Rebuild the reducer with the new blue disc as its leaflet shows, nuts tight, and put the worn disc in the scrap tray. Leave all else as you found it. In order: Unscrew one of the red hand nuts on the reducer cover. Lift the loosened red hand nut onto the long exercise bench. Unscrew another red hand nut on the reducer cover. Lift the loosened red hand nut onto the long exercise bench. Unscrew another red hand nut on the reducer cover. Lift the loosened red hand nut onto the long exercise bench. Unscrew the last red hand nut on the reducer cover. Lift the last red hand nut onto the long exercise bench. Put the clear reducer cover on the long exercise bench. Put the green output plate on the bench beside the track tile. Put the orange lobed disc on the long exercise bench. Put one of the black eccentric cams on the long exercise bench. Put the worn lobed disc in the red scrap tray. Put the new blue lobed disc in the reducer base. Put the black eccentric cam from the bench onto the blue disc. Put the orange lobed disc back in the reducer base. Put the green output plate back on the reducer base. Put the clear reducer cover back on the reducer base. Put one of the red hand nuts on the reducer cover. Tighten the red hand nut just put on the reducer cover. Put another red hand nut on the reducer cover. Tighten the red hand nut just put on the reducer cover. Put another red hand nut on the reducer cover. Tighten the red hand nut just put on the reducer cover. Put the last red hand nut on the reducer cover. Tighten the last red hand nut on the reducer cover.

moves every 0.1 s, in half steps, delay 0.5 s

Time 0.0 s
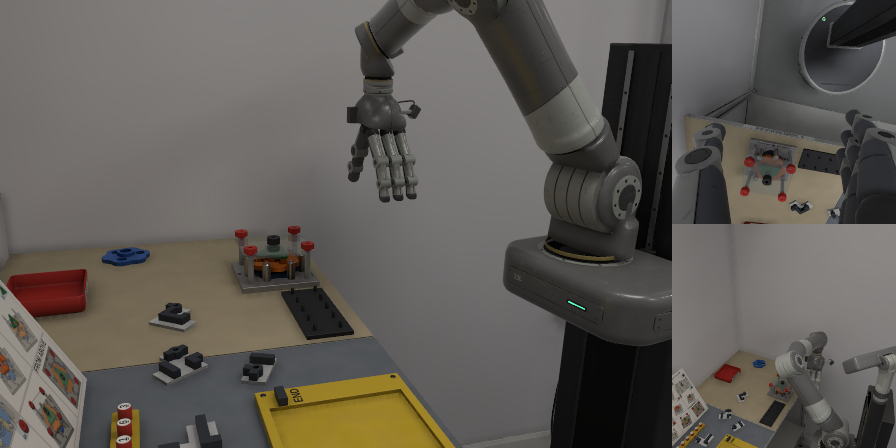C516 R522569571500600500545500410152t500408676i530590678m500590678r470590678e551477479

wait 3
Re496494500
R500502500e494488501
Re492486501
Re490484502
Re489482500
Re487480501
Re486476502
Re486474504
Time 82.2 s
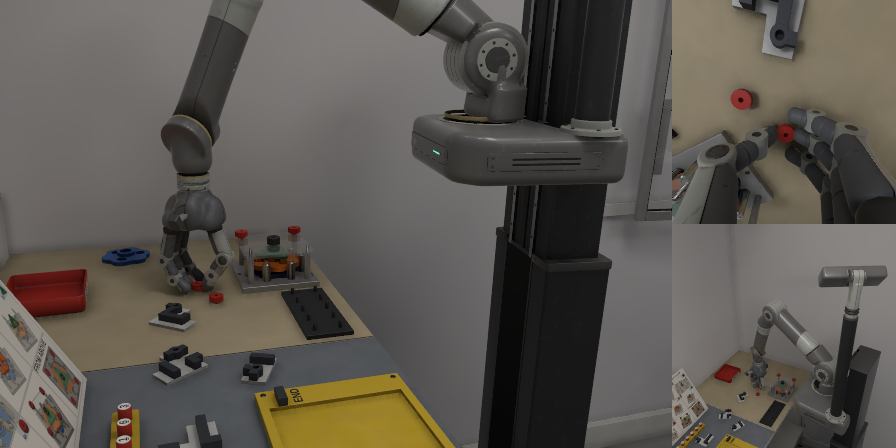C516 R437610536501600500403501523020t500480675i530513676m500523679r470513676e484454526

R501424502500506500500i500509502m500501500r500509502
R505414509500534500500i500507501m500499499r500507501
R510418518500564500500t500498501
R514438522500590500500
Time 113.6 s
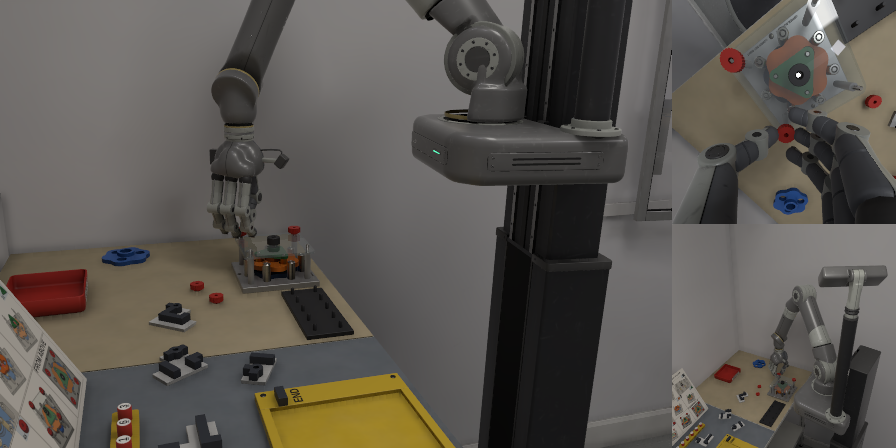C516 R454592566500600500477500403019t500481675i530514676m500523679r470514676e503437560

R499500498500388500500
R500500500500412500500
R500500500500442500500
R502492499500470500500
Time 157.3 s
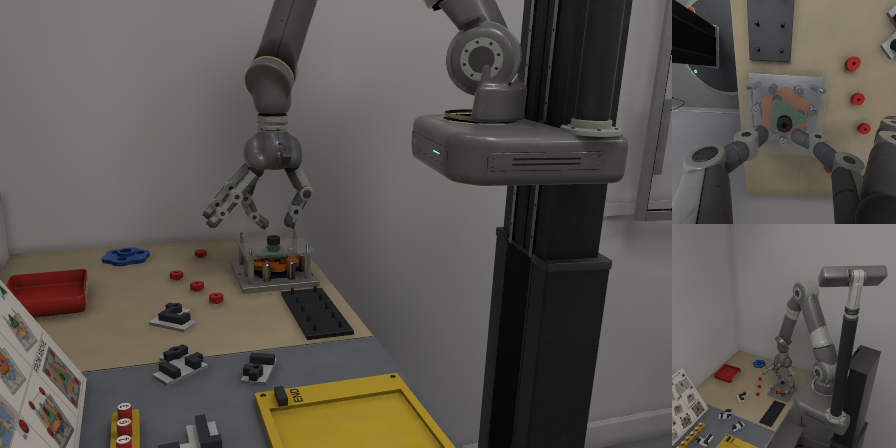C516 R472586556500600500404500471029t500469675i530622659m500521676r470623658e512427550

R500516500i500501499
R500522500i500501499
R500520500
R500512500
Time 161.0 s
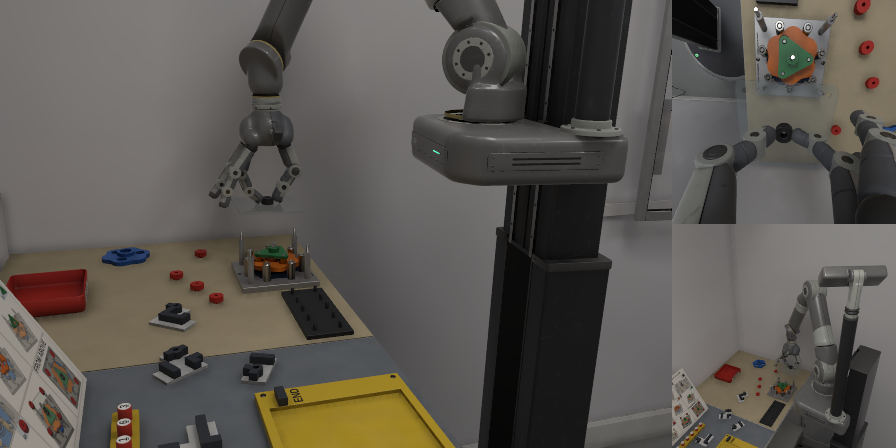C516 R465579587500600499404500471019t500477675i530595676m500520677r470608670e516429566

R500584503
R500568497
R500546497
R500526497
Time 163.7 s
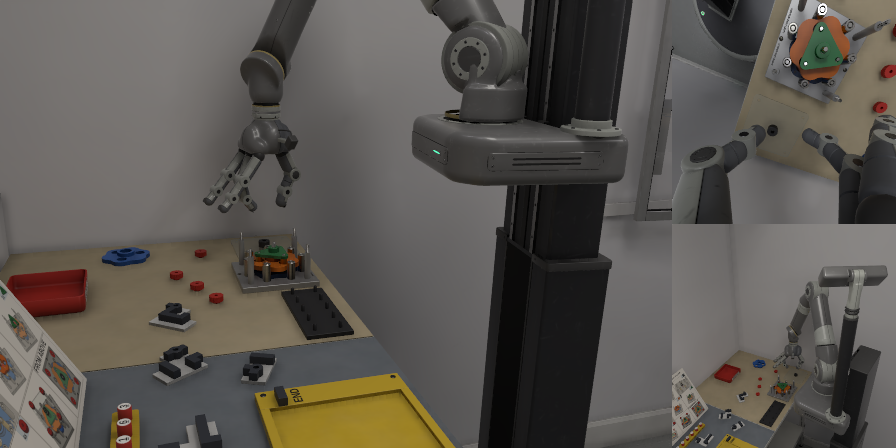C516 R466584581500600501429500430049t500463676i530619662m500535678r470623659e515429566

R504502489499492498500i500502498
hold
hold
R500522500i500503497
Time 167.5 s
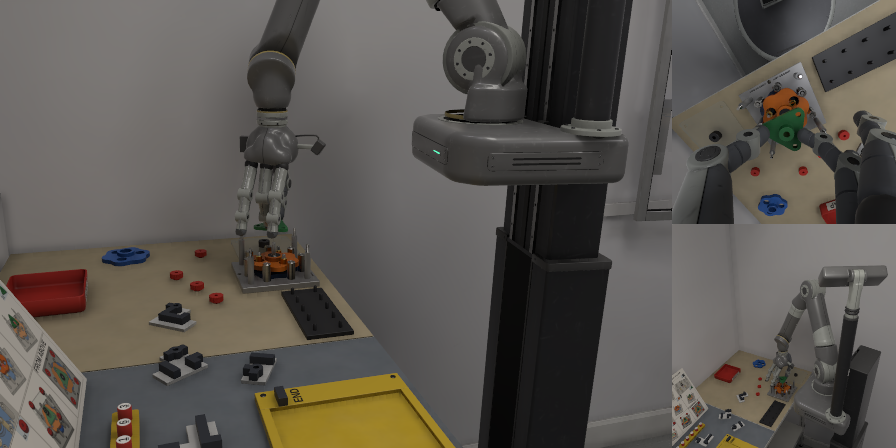C516 R471581554500600500477500403037t500468676i530598675m500529678r470598675e518424556

R482502402498500501500
R482514409
R486530420
R486550438
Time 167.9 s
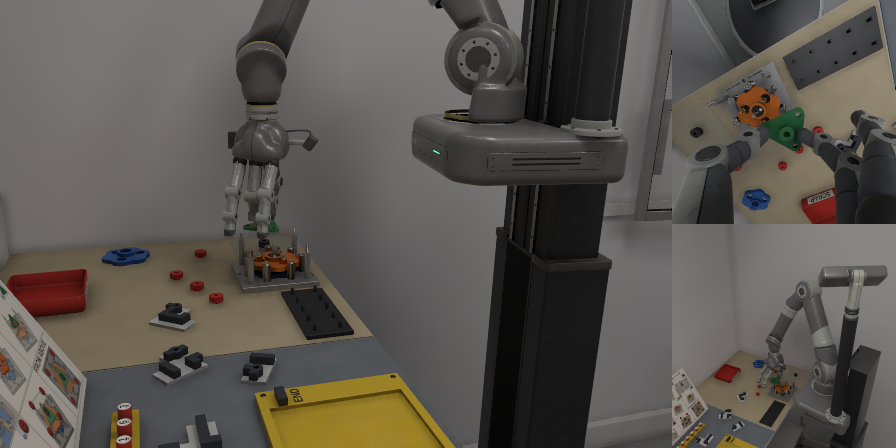C516 R467579536500600501477501403037t500468676i530595676m500529678r470596676e515424546

R492566457
R496582477
R498590491
R500580500
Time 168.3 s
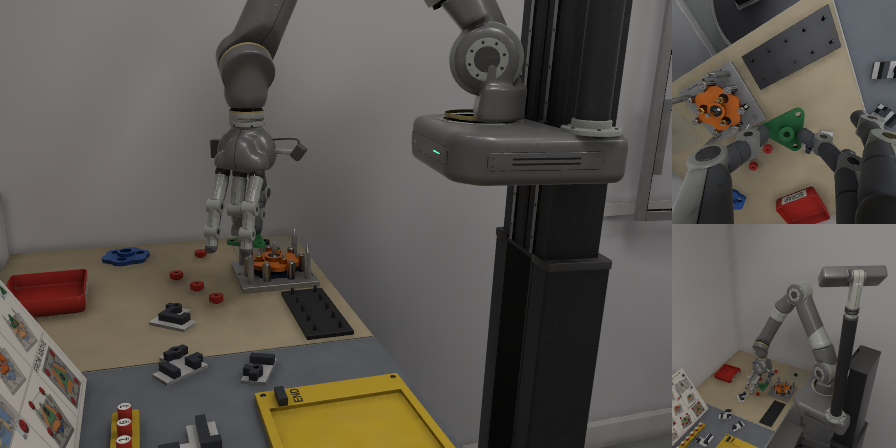C516 R464580517500600500477501403037t500468676i530595676m500529678r470595676e510426538

R500560503
R503538503
R501520502
R500508500
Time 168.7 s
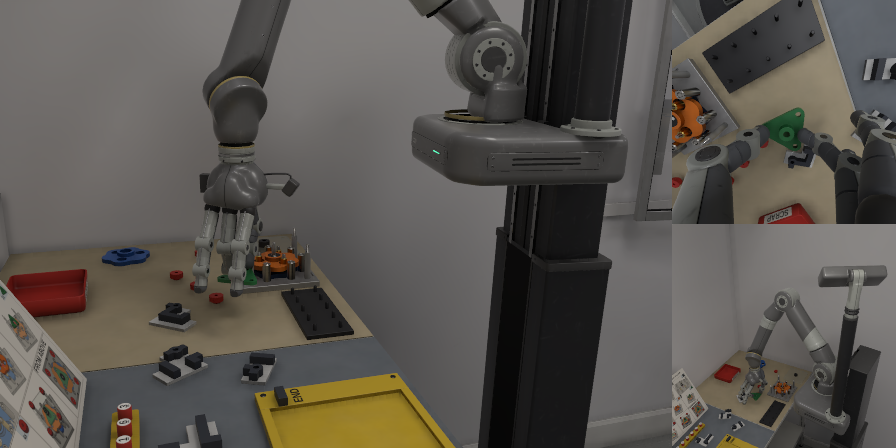C516 R462597507501600500477501403037t500468676i530595676m500529678r470595676e495440528

hold
hold
Rt500507498i500502499m500488496r500503499
R500498500t500496500i500513493m500502499r500514492
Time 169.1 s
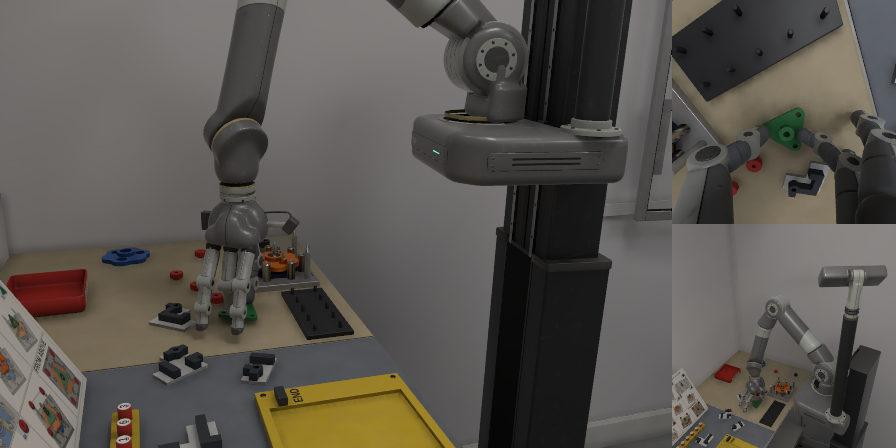C516 R462609507500600500477500403037t500468676i530595676m500529678r470595676e489447524

Rt500482500i500525485m500518500r500521488
R500496500t500478500i500521487m500524500r500521487
Rt500481500i500515489r500518487
R500496500i500509493
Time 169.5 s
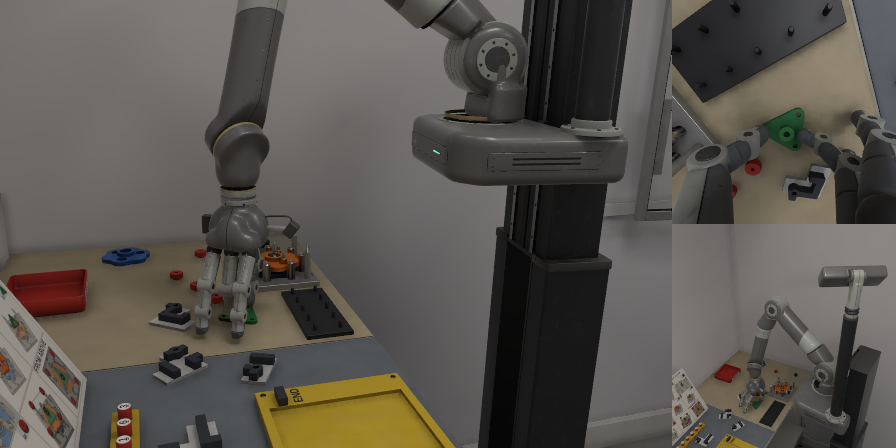C516 R462609507500600500477500403037t500468676i530595676m500529678r470595676e489447524

R500488500
R500474500m500501500r500503497
R500454500
R500434503500502500500
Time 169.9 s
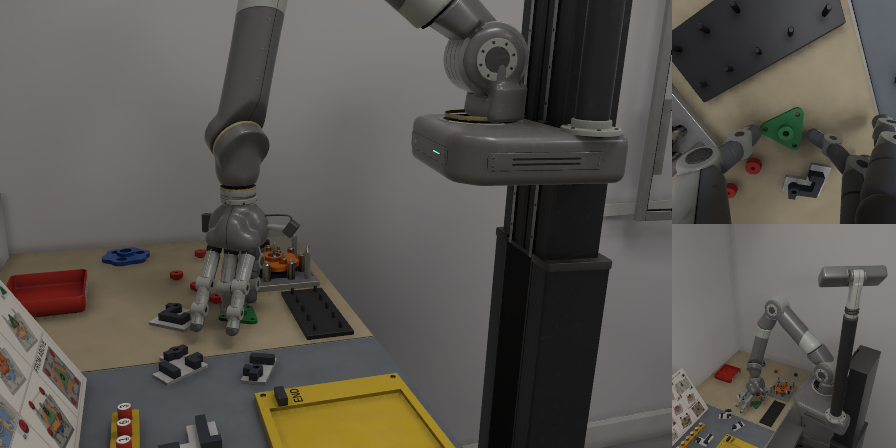C516 R462609507500600500477500403075t500450676i530619662m500548678r470619662e490446524

R502422511500510500500r500504497
R504420523500520500500
R507436539500534497500r500502498
R512456556500552497500r500501499
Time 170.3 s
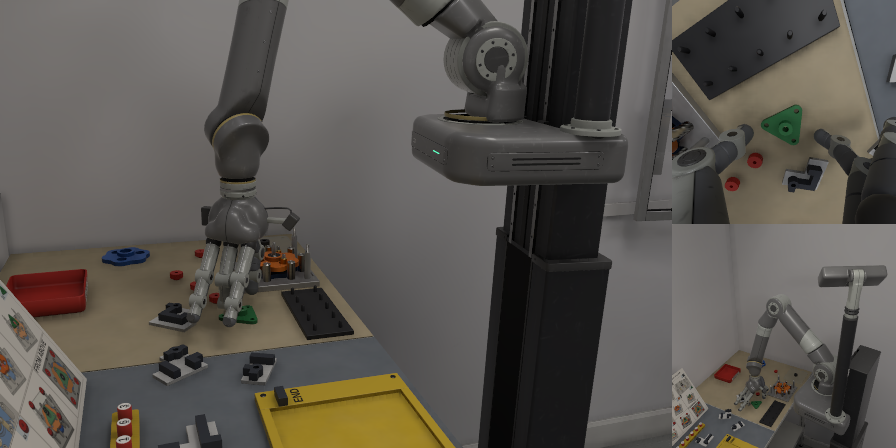C516 R462605507500600500477500403083t500446676i530625657m500552678r470622659e491444525

R514478575499568498500
R516492589500580500500
R517502596500586500500
R517506596500588500500
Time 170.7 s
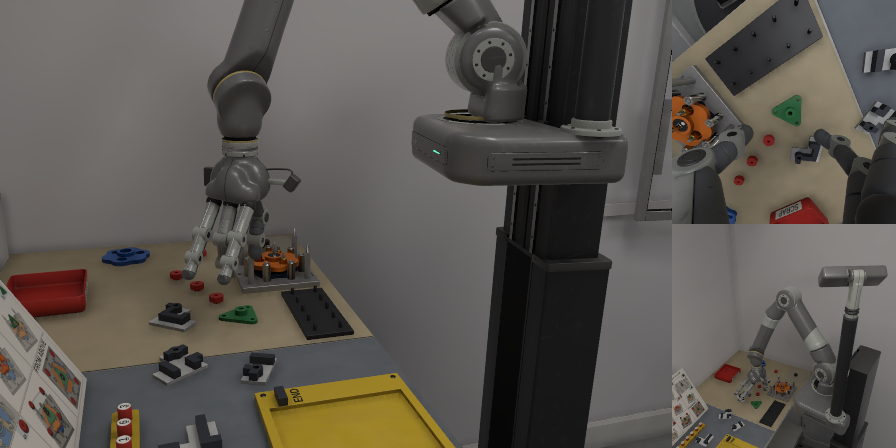C516 R462588510499600500466500406083t500446676i530625657m500552678r470624657e502433531

R516506595502586499500
R518506591502584499500
R516506579500572500500
R512504563500554500500
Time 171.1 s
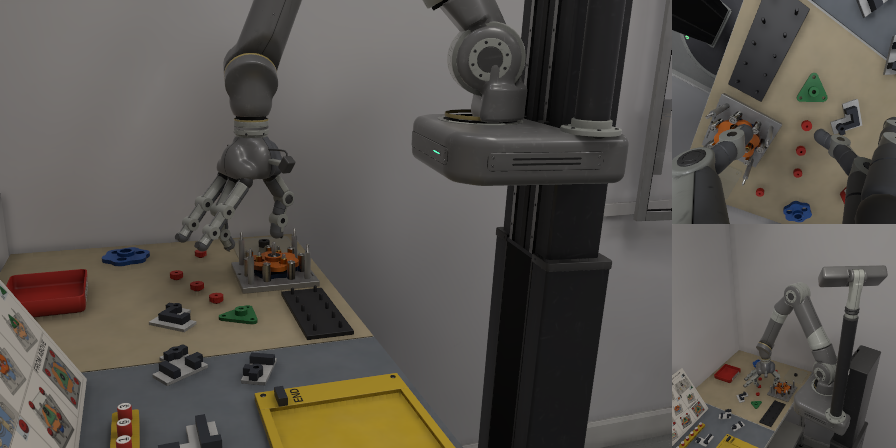C516 R466584530500600500417499444083t500446676i530625657m500552678r470625657e510426538

R506502534502530499500
hold
R500500500
hold
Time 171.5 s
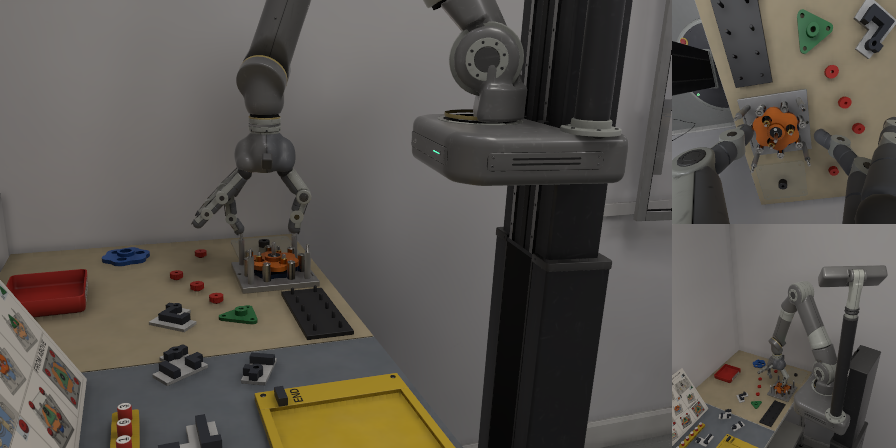C516 R470585548500600500400500498083t500446676i530625657m500552678r470625657e511426542

R500504500
R500528500
R500554500
R500564500
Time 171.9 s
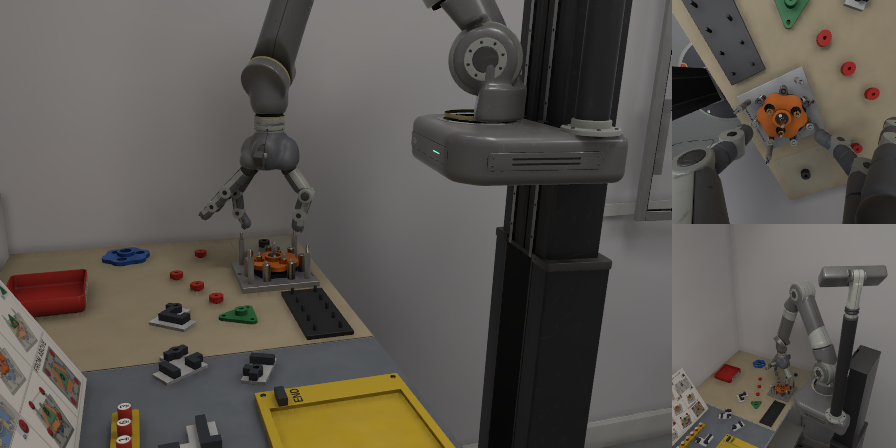C516 R471586554500600500402500518083t500446676i530625657m500552678r470625657e511427545

R500560500
R502542499
R502522499
R500508500
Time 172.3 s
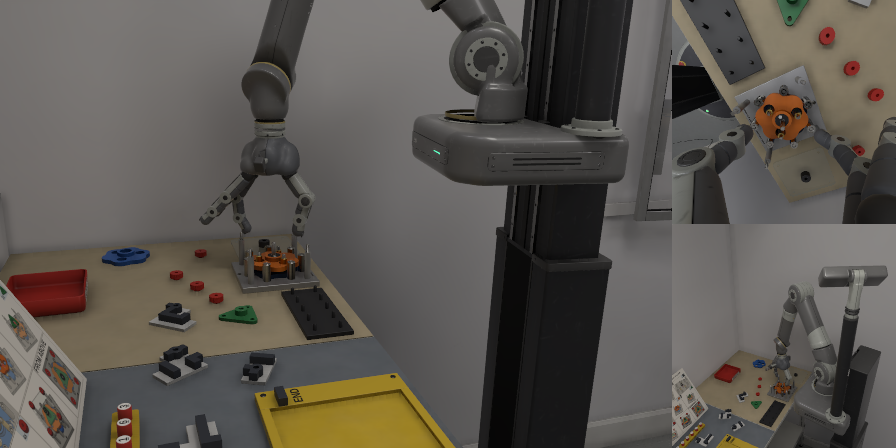C516 R471590554501600500401501517083t500446676i530625657m500552678r470625657e509428545

hold
hold
Rt500504500m500496500
Rt500512500m500488500
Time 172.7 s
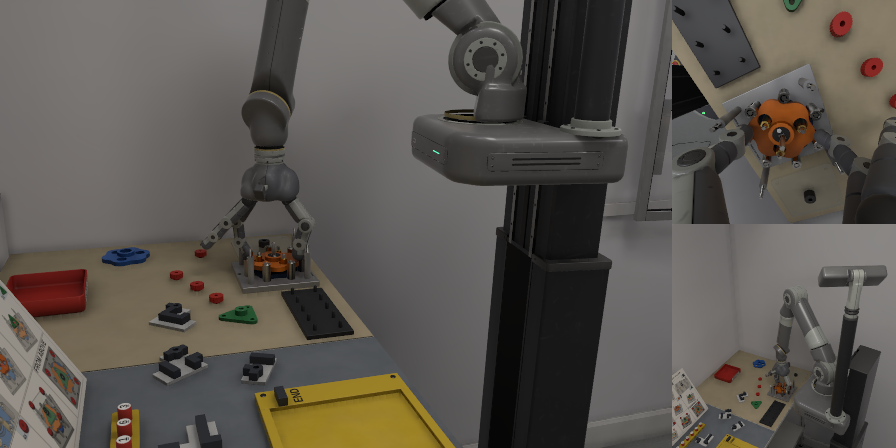C516 R471601554501600500401501517083t500446676i530625657m500552678r470625657e498437548

Rm500499500
Rt500512500m500502500
Rt500501500m500496500r500499501
Rt500504499i500497502m500488499r500495504
Rt500508498i500493506m500481498r500493506
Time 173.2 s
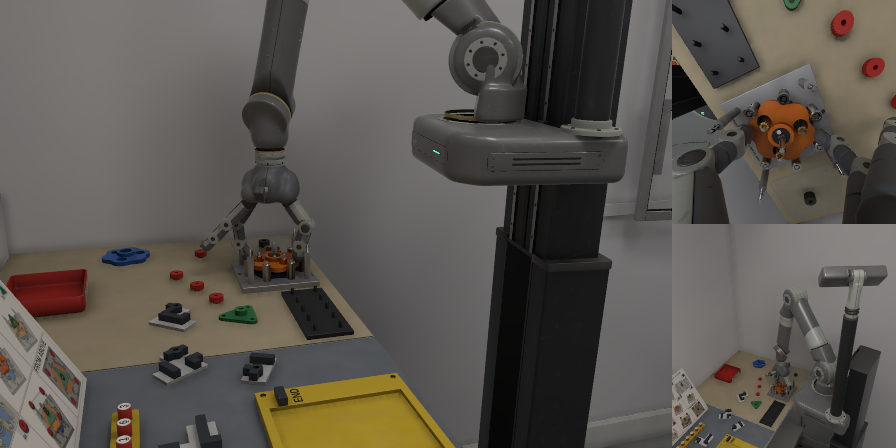C516 R471601554500600500401500517078t500448676i530625657m500549678r470625657e498438548

Rt500510498i500493506m500482497r500493506
Ri500492506r500492506
Ri500492506r500492506
Ri500492506r500492506
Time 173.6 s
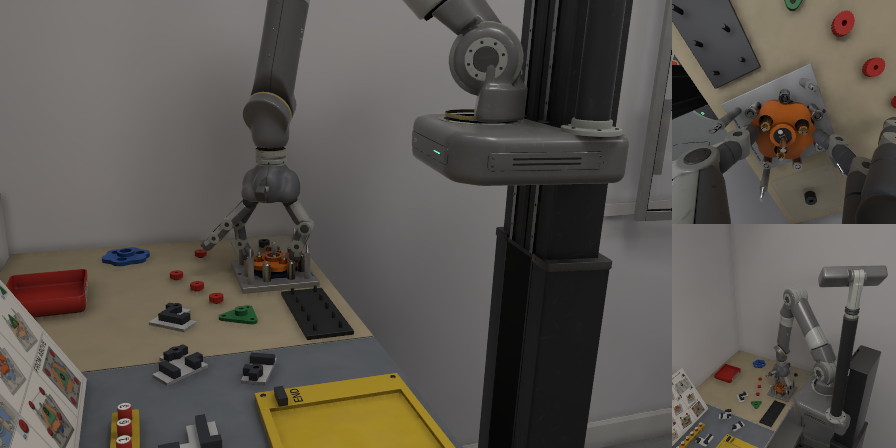C516 R471601554500600500401500517072t500453676i530625657m500549678r470625657e498437548

Ri500492505r500492505
Ri500492505r500492505
R502494499i500493504r500492505
R502486499i500492504r500492505
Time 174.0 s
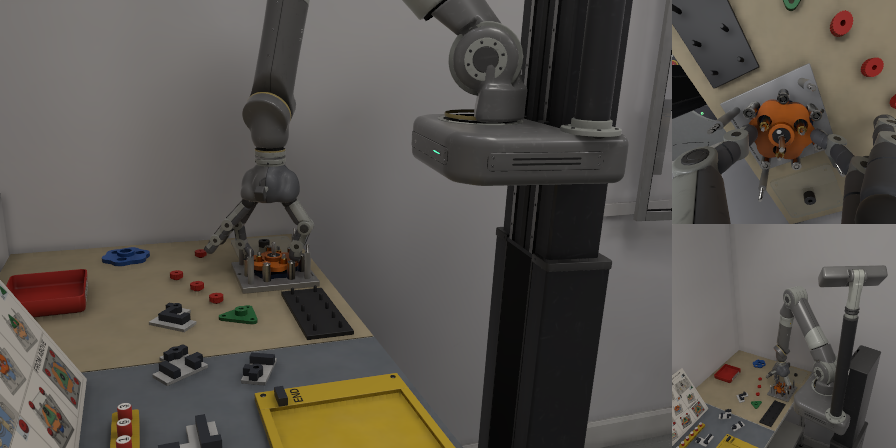C516 R471601554500600500401500517072t500452676i530614665m500547678r470614665e498437548

R500480500
R500478500i500494503r500497501
R500472500i500494503r500499500
R500464500
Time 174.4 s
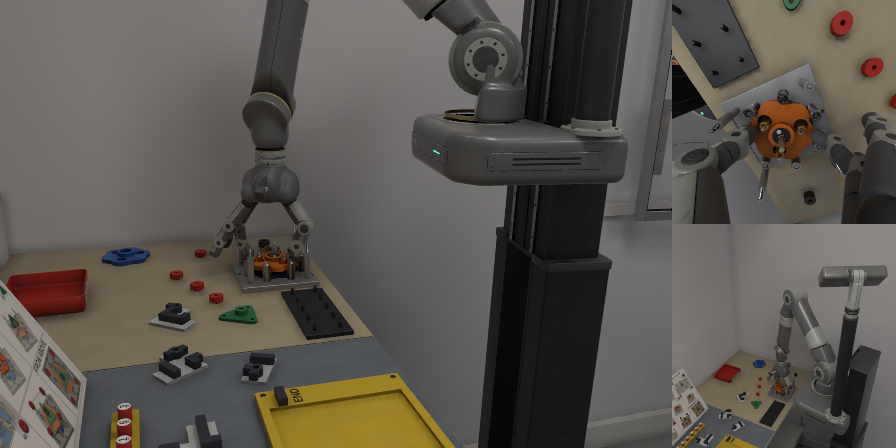C516 R471601554500600500401500517072t500452676i530606671m500547678r470606671e498437548

R498444501r500497501
R497428500
R486432493500506500500
R471448488500512500500r500498501
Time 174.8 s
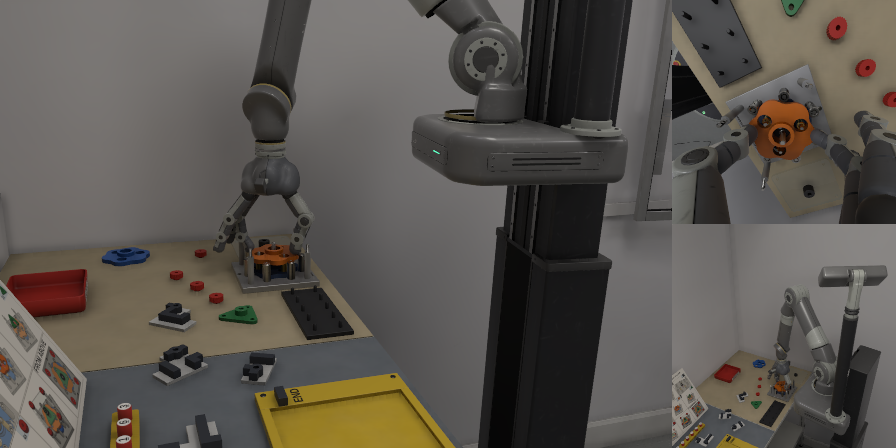C516 R471597554500600500401500517072t500452676i530599675m500547678r470599675e501435547

R445470479499520498500
R424488473499528498500
R412498468500532500500
R405500463500534500500
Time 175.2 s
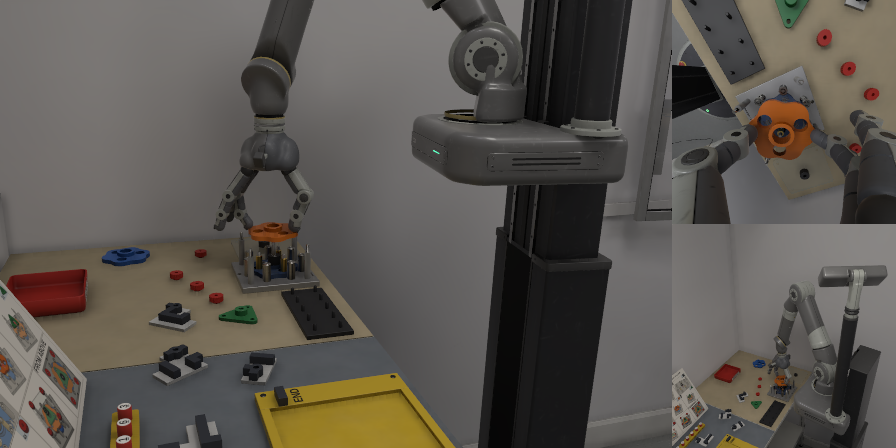C516 R470584554500600500402500517072t500452676i530595676m500547678r470596676e511427545

R403500462500536500500
R403500462501536502500
R402500463501536502500
R405500463500536503500
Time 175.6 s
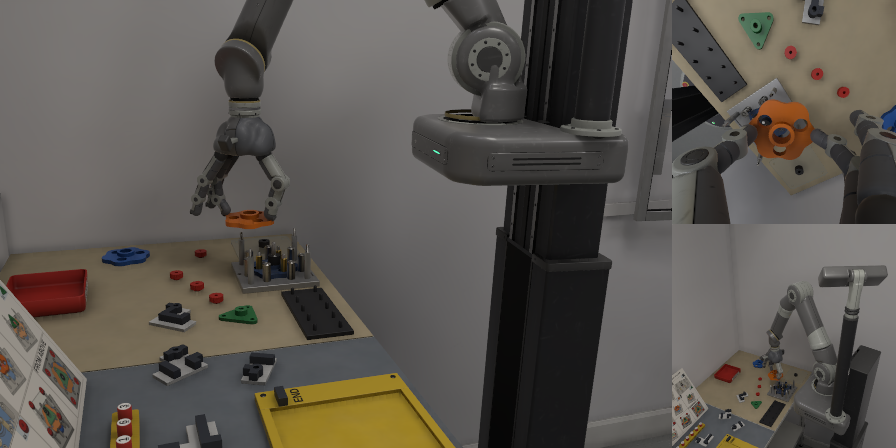C516 R454578548500600500407500537073t500451676i530595677m500547678r470595676e509427538

R409510465500534503500
R414524468501532502500
R432544474500524500500
R453564482500516503500
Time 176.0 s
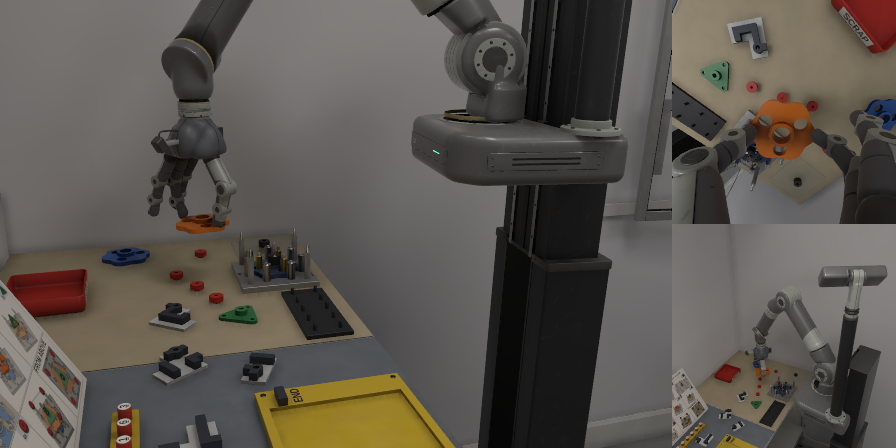C516 R436578541501600500419501559073t500451676i530595677m500547678r470595676e501434532

R475584493500510503500
R490594498
R497586500500500503500
R500566500
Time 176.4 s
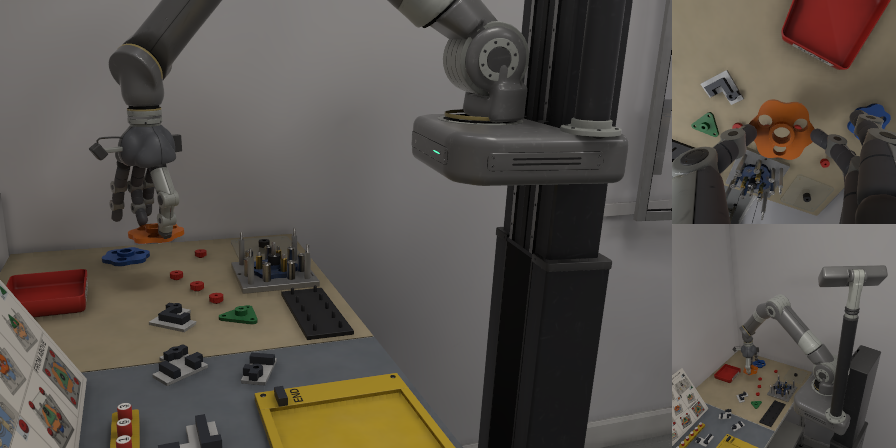C516 R416582533501600500437500578073t500451676i530595677m500547678r470595676e490446525

R503542500
R503522500
R501508502
hold
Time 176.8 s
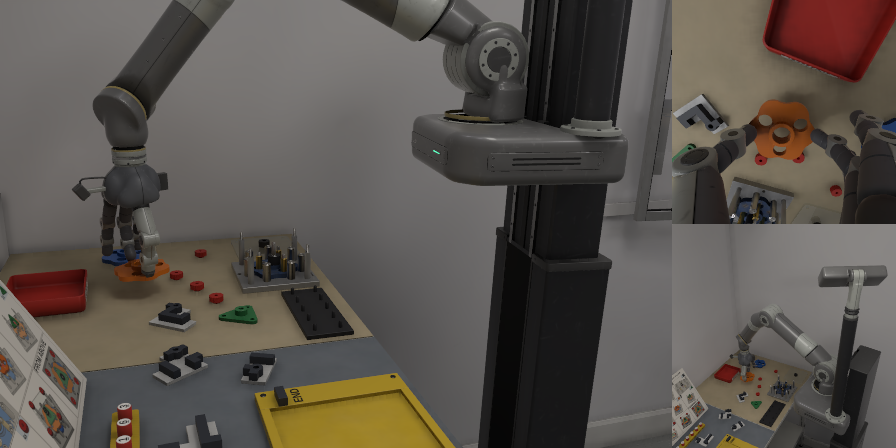C516 R411601531502600500442501582073t500451676i530595677m500547678r470595676e481460523

hold
Rt500510499i500503498m500485498r500503499
R501498502t500501500i500514492m500496500r500514492
Rt500490500i500522487m500509500r500517491
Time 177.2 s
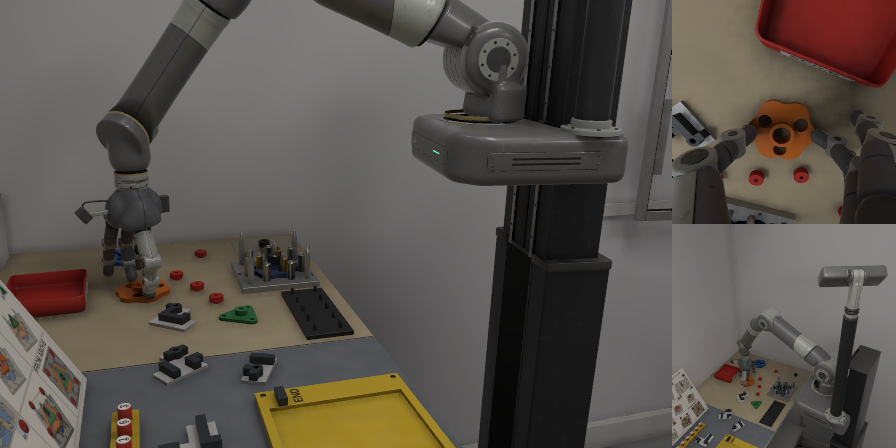C516 R411609531500600500442500582073t500451676i530595677m500547678r470595676e477467523

R500498500t500487500i500521487m500514500r500525483
R499496498t500487500i500516489m500514500r500517488
R500494500i500511491r500511491
R500486500t500498499r500505495
R500472500m500501500r500502498e509480508
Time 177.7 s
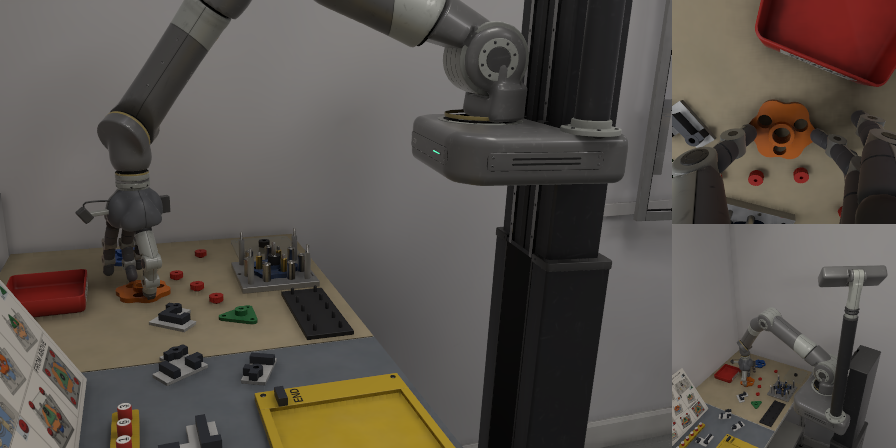C516 R411609532500600500442500582073t500450676i530598674m500547678r470599675e477467523

R500448500i500503497r500504497
R504428502500498500500i500504496
R515418505500488500500r500503497
R530422511499476498500
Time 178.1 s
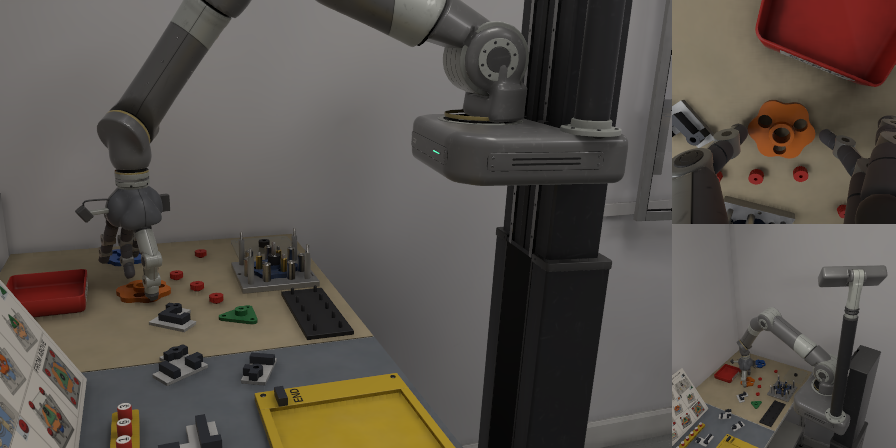C516 R411608532500600500442500582100t500437676i530623659m500560678r470623659e478466523

R548440519499460498500
R566462527500446497500
R583484531500434497500
R591496535500424500500
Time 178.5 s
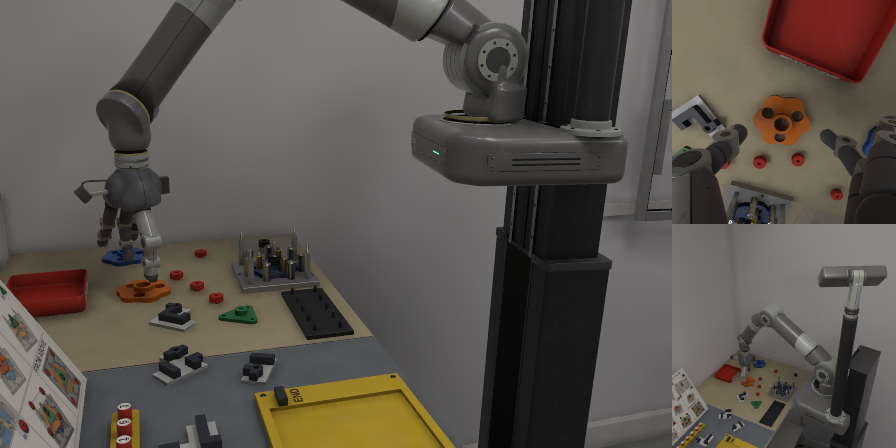C516 R412595532499600500441499580100t500438676i530622660m500561678r470624657e484455524

R595502537500422500500
R597504538500422497500
R595506537500422497500
R595506537500422497500
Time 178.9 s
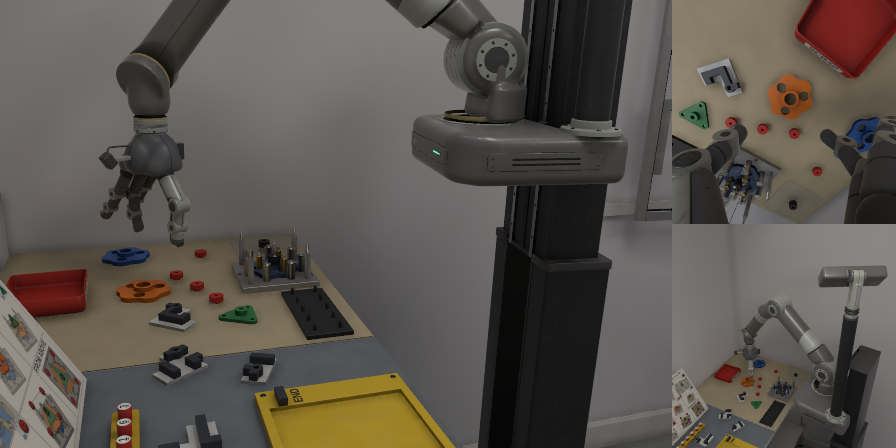C516 R422584536500600500421500561100t500438676i530622660m500561678r470625657e491444529

R597506538500422497500
R594504535500426497500
R582504530500436500500
R563504524500450500500
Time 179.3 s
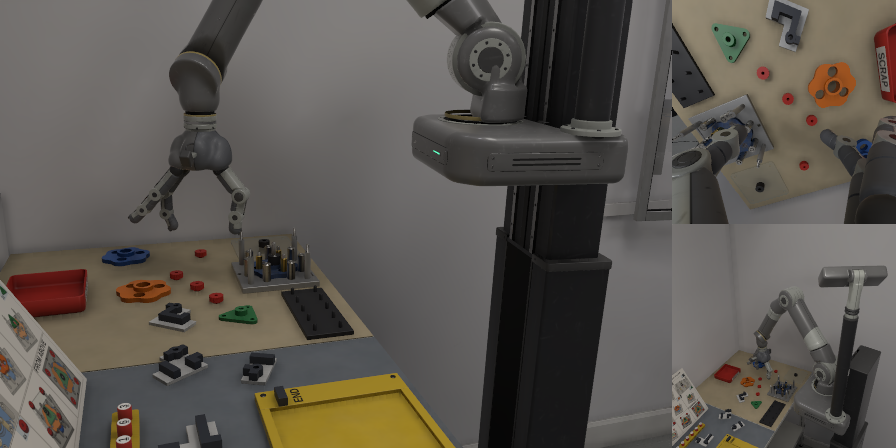C516 R442584544499600500400499506100t500438676i530622660m500561678r470625657e501435540

R535502512500472497500
R508500503500492497500
hold
R500500500
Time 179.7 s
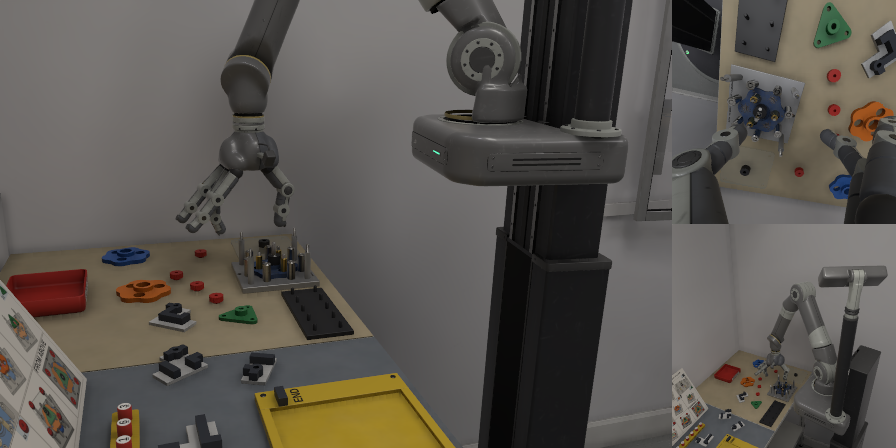C516 R466585552500600500418500443100t500438676i530622660m500561678r470625657e512427552

R501502502t500504500i500503497m500496500
R500506500t500512500m500488500
R499508498
R500512500m500488500
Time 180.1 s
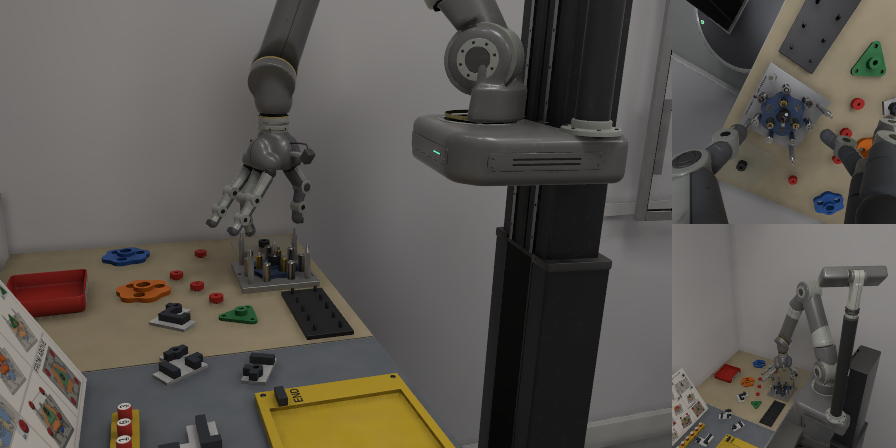C516 R472585555500600500430500429100t500438676i530622660m500561678r470625657e514427554

R500514500t500505500m500488500
R500514500t500507500m500488500
R498516501t500511500m500488500
R500518500t500512500m500488500
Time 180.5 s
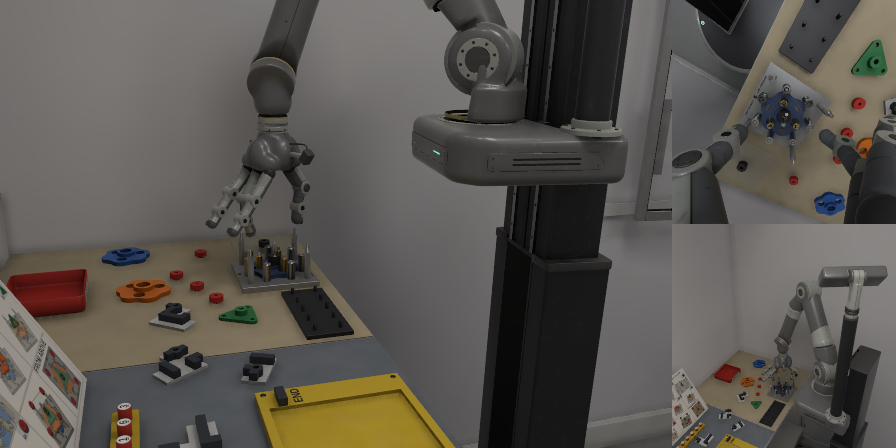C516 R472586555500600500430500429087t500443676i530621660m500554678r470625657e513427554

R500518500t500512500m500488500
R500518500t500512500m500495500
R500518500t500512500m500495500
R500516500t500504499i500503497m500493498r500499501
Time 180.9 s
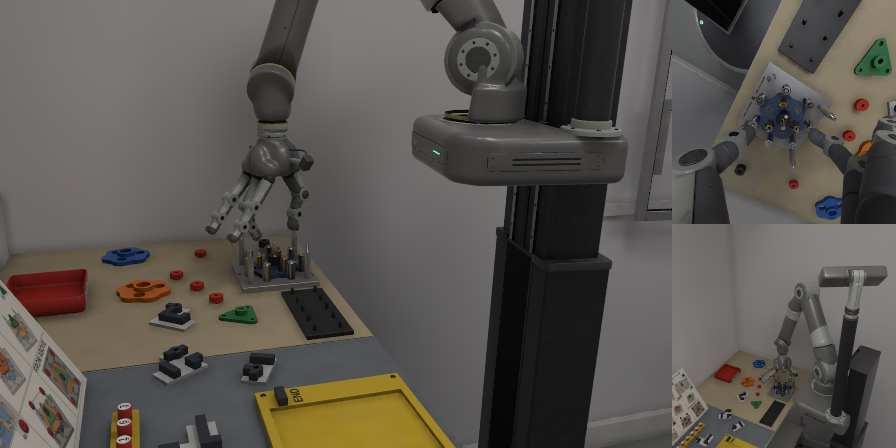C516 R472589555500600500430500429069t500450676i530621660m500542678r470625657e511429554

R501514502t500512496i500500499m500476492r500494505
R503514500t500502499i500504496m500497499r500500501
R502512499t500513497i500502498m500486496r500496503
R499510498t500499502i500503497m500511504r500503497
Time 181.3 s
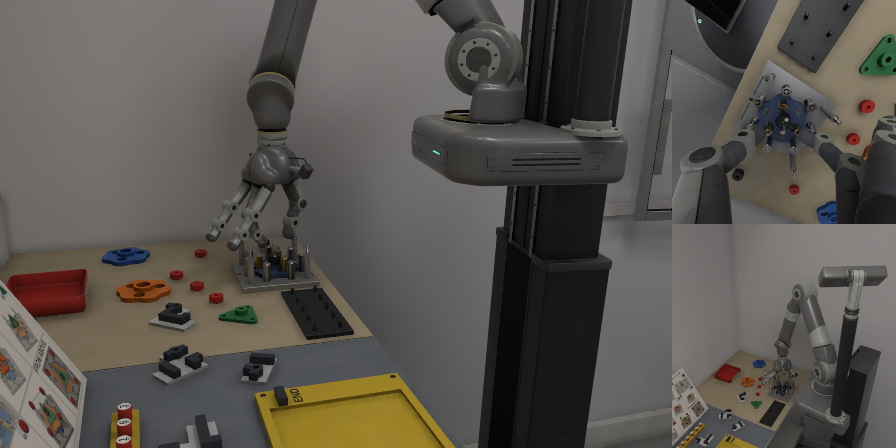C516 R472594555500600500430500429041t500465676i530621660m500529678r470625657e506432555

R500510500i500503497m500509503
R500516500i500503497
R500522500
R500520500i500505496
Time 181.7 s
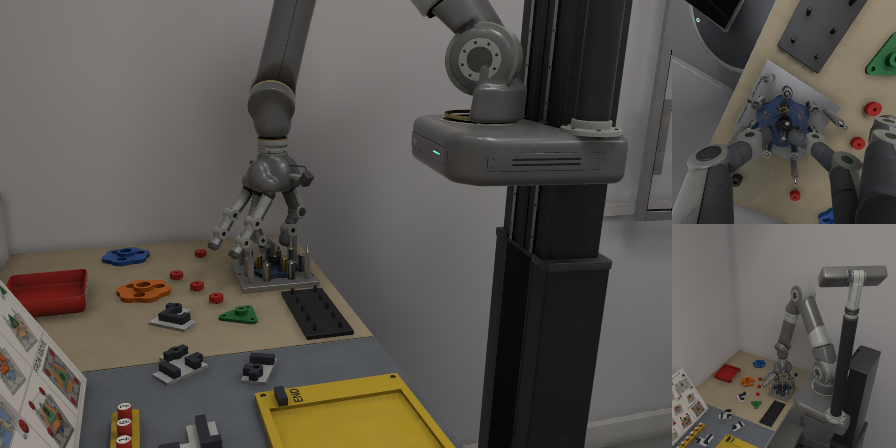C516 R472597555500600500430500429018t500473674i530618663m500514674r470622659e504434555

R500512500
R500506500
Ri500505496
Ri500505496
